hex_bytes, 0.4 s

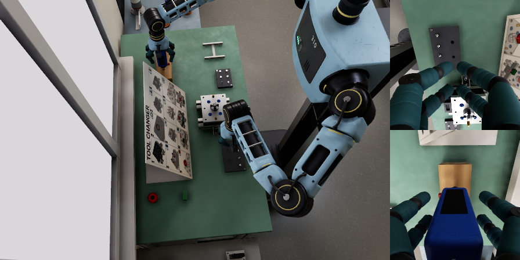R -172 1101 845, 0 100 0, -100 0 -9, 63, tips 18 -40 131, 19 40 131, -19 40 131, -19 -40 131. L 107 1073 441, 0 100 -1, -100 0 -1, 3, tips 19 10 131, 19 -10 131, -19 -9 131, -19 10 131. Base. Camera 2106, -2 91 41, 100 2 0

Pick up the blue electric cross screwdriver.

7F97EE84D8008008006DD800800800800800800800800800800800800800800800800800800F85800800800800800800800800800800800800800800800
